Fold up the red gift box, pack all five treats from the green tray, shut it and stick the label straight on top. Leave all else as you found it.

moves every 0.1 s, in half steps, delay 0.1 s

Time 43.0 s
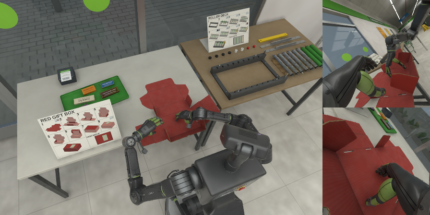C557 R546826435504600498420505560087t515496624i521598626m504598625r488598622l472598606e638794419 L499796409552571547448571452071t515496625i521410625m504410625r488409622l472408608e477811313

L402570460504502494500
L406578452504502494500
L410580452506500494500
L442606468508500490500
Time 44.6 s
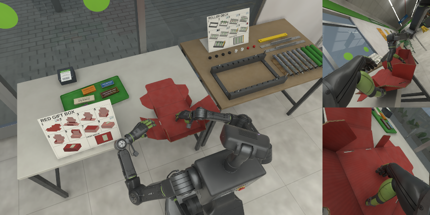C557 R546826435504600498420505560087t515496624i521598626m504598625r488598622l472598606e638794419 L492797409553570547448571453073t515498624i521410625m504410625r488409622l472408608e476810313

L568444550
L574456554
L580464556
L584482554
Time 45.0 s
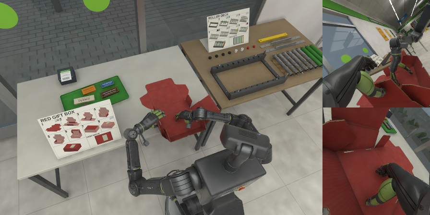C557 R546826435504600498420505560087t515496624i521598626m504598625r488598622l472598606e638794419 L507786419553571546447570453071t515497624i521410625m504410625r488409622l472408608e475808324

L588500548t499498500
L590532544t499498500
L580550538
L526512516496500504500
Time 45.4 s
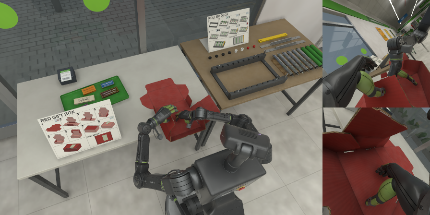C557 R546826435504600498420504560087t515496624i521598626m504598625r488598622l472598606e638794419 L528790429553571546447570453070t514495624i521410625m504410625r488409622l472408608e483812335

L470456498490500510500t500496500i500504500m500505500r500505500l500504501
L464416500484498518500t501489500i500505500m500503500
R502528496m501514501 L482412512480500522500t502478498i500511500m500506499r500506500l500505500
R504510496496502498500 L462450536480508528500t503467494i500517499m500509499r500506500l500503499
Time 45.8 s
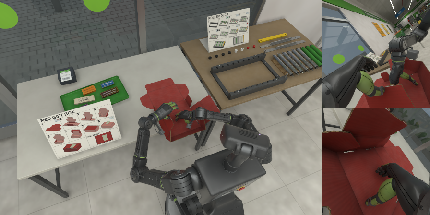C557 R546826435504600498420505560087t515496624i521598626m504598625r488598622l472598606e638794419 L524776429544581538439558446054t515484624i521416625m504414625r488414622l473416611e474799344

R502492496502502506500t500498500i500502500m501516500r500502500l500502499 L426494558482518530500t503468492i500519498m500512499r500508500l499504499
R492486500502488506500 L410514566484522528500t502474492i500518497m500514499r500508500l499506498
R480484502500472504500m499496500 L414516562484522530500t498515505i500500501m500504501l499503499
R478492502500462502500m499488500 L428526562484522536500m500503501r500505500l500504500
